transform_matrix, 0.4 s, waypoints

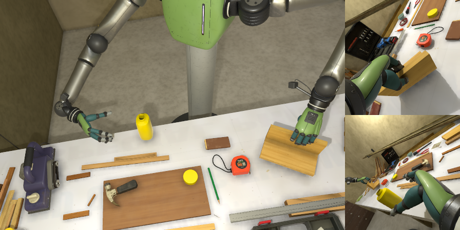R 541 -151 125, -62 76 -21, 78 63 0, 96, tips 15 -13 123, 21 105 124, 4 106 125, -12 107 122, -28 104 102. L 236 530 118, 0 0 -100, -100 0 0, 11, tips 17 -33 124, 22 -60 126, 4 -59 125, -12 -59 121, -26 -57 109. Camera 879 439 1019, -46 -35 -82, -51 86 -7
right matrix: -0.131 0.775 -0.618 0.541 0.160 0.632 0.758 -0.151 0.978 0.000 -0.207 0.125; gripper: 0.096; thumb: 0.015 -0.013 0.123; index: 0.021 0.105 0.124; middle: 0.004 0.106 0.125; ring: -0.012 0.107 0.122; little: -0.028 0.104 0.102
left matrix: 0.002 -1.000 0.000 0.236 -1.000 -0.002 0.004 0.530 -0.004 0.000 -1.000 0.118; gripper: 0.011; thumb: 0.017 -0.033 0.124; index: 0.022 -0.060 0.126; middle: 0.004 -0.059 0.125; ring: -0.012 -0.059 0.121; little: -0.026 -0.057 0.109

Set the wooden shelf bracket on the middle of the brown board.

right matrix: -0.131 0.775 -0.618 0.541 0.160 0.632 0.759 -0.151 0.978 0.000 -0.207 0.125; ring: -0.012 0.107 0.121
left matrix: 0.004 -1.000 0.002 0.236 -1.000 -0.004 0.003 0.529 -0.003 -0.002 -1.000 0.141; gripper: 0.000; thumb: 0.020 -0.072 0.104; index: 0.019 -0.035 0.114; middle: 0.005 -0.047 0.119; ring: -0.012 -0.057 0.120; little: -0.026 -0.056 0.109
